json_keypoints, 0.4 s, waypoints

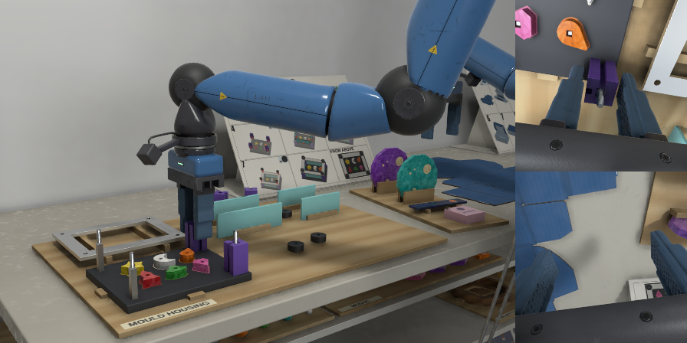R 486 -272 141, 0 0 -100, 0 100 0, 94. L 437 468 57, 0 0 -100, 100 -6 0, 35. Base. Camera -318 960 345, 76 -62 -21, -63 -77 1
{"right": {"points": [485.6, -271.6, 261.3, 485.5, -328.6, 141.3, 485.5, -214.6, 141.3]}, "left": {"points": [436.8, 467.3, 177.4, 464.4, 465.8, 57.4, 409.2, 469.3, 57.4]}, "base": [0.0, 0.0, 0.000]}

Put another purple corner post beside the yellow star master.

{"right": {"points": [485.5, -271.6, 261.3, 485.5, -328.6, 141.3, 485.5, -214.6, 141.3]}, "left": {"points": [437.1, 467.4, 189.2, 467.2, 465.7, 69.2, 407.0, 469.5, 69.2]}}
